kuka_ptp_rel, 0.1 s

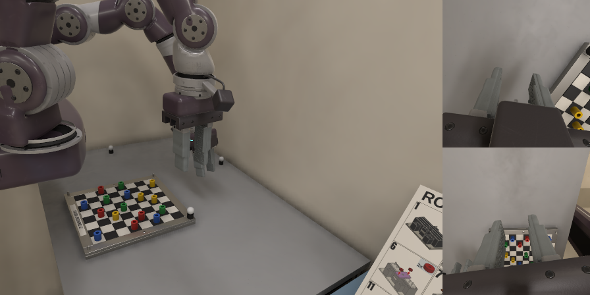R joints 34 6 8 133 0 32 -134, 279 -340 292, 0 0 -100, -99 -17 0, 34. L joints -26 65 -3 89 26 22 -68, 491 -59 94, 7 -21 -98, -94 -34 1, 40. Torso joints 820. Base. Camera 26 -783 533, 54 75 -39, 83 -56 7

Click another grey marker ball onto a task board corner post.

L: PTP_REL {A1 1.57, A2 0.74, A3 -0.37, A4 -1.17, A5 -0.77, A6 0.23, A7 3.26}
